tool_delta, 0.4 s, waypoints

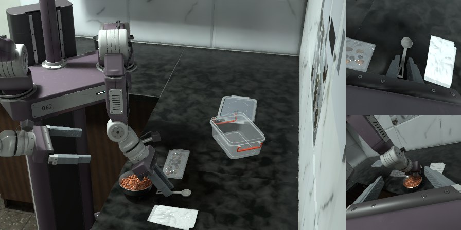R -261 825 1265, 89 27 37, 34 15 -93, 110. L -8 1020 1311, 59 80 -9, -16 0 -99, 21. Camera 1036, 0 49 87, 100 -1 0

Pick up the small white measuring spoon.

R500500500500500500500 L498499504500499500491
